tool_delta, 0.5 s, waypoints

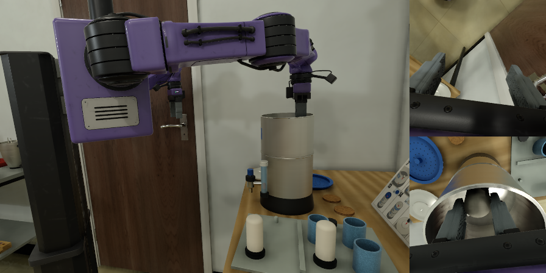R 315 102 779, 0 100 0, -29 0 -96, 39. L -140 86 1110, 0 100 0, -37 0 93, 94. Base. Camera 398, -1 17 98, 100 6 0

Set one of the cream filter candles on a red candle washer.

R500499501500500550514 L500500500 B500500500
